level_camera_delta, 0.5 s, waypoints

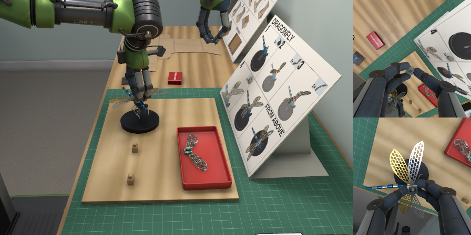R -108 441 794, 0 100 -4, 54 -3 -84, 14, tips 0 -15 145, 12 16 147, -12 16 147. L 107 334 944, 0 100 0, 75 0 -66, 5, tips 0 11 144, 12 -13 145, -12 -9 145. Base. Camera 544, 0 54 84, 100 0 0

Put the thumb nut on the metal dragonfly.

R500501499500500499508t500495500i500505500m500505500 L501500500500500500496t500485493i500517492m500509496 B500500500
